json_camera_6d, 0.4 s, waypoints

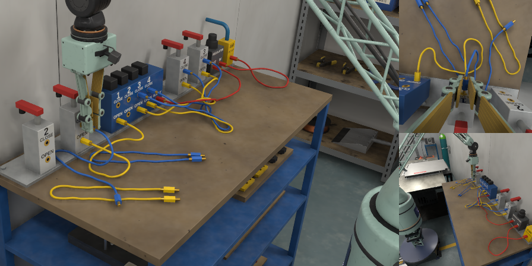R -291 -30 1470, -8 88 48, -52 37 -77, 15. Base. Camera 823, 9 -87 -48
{"arm": {"position": [-0.291, -0.030, 1.470], "rotation": [0.851, 0.308, -0.426, -0.520, 0.373, -0.768], "gripper": 0.015}, "base": [0.000, 0.000, 0.000]}

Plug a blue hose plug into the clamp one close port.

{"arm": {"position": [-0.309, -0.037, 1.478], "rotation": [0.850, 0.318, -0.420, -0.520, 0.377, -0.767], "gripper": 0.000}, "base": [0.000, 0.000, 0.000]}
